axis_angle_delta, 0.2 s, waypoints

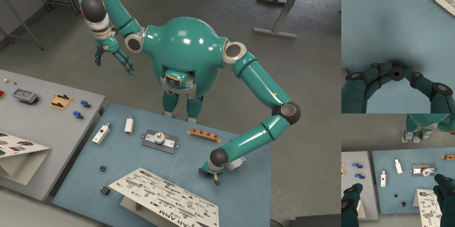R 290 -233 427, 0 0 -100, 0 100 0, 126, tips 0 -75 146, 12 74 147, -12 74 147. L 488 263 20, 0 0 -100, 31 -95 0, 20, tips 0 18 144, 12 -19 146, -12 -19 146. Base. Camera 760 155 967, -50 -16 -85, -28 96 -1

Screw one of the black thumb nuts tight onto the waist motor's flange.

right position: 0.0 0.0 0.0
left position: 0.0 0.0 0.0; gripper: 0.5; thumb: 0.0 -2.8 -1.5; index: 0.0 2.3 -0.9; middle: 0.0 2.4 -1.0
